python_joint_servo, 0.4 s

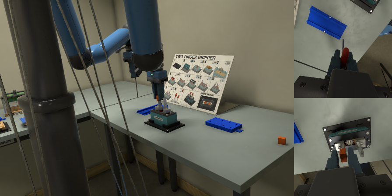R joints -38 9 88 0 -97 50, 405 41 931, 0 0 -100, -20 -98 0, 24. L joints 3 4 108 0 -113 -85, 452 232 1013, 0 0 -100, -99 -13 0, 16. Torso joints 843. Base. Camera -410 -699 1238, 68 68 -27, 68 -72 -10
right.servo_j([-0.669, 0.159, 1.528, -0.003, -1.684, 0.869])
right.gripper.move(0.024)
left.servo_j([0.047, 0.075, 1.891, 0.005, -1.965, -1.487])
left.gripper.move(0.016)
torso.move(0.843)
base.move(0.000, 0.000, 0.000)

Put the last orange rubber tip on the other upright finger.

right.servo_j([-0.668, 0.161, 1.593, -0.003, -1.752, 0.868])
right.gripper.move(0.028)
left.gripper.move(0.009)
base.move(0.000, 0.000, 0.001)
